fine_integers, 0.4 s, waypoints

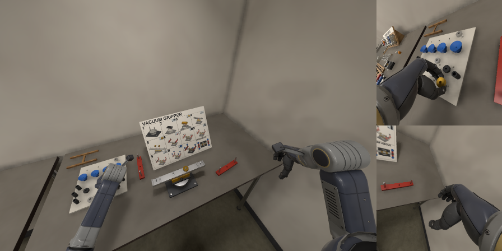R 392 -390 240, 0 0 -100, 92 -39 0, 72, tips 15 3 124, 21 91 125, 4 90 125, -13 91 121, -28 91 109. L 466 355 31, 0 0 -100, -42 -91 0, 22, tips 15 -27 124, 24 -64 125, 6 -64 125, -10 -40 58, -21 -40 53. Base. Camera 119 -6 679, 79 -5 -61, -7 -100 0
39192,-39030,23982,-26178,-17358,32,7220,1514,309,12400,2106,9053,12486,372,9005,12499,-1287,9061,12135,-2761,9069,10870,46637,35502,3122,-30649,6780,-6,2199,1521,-2708,12417,2376,-6429,12508,630,-6386,12534,-959,-4050,5816,-2127,-4012,5268,0,0,0

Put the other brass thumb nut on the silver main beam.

39182,-39043,23981,-26182,-17360,38,7196,1508,315,12400,2110,9035,12487,371,8986,12498,-1291,9063,12132,-2807,9257,10797,46709,31626,7718,-29994,9254,9,718,1624,-4043,12098,2279,-5876,12370,597,-5708,12331,-1012,-4131,5707,-2103,-4044,5204,-1,4,0
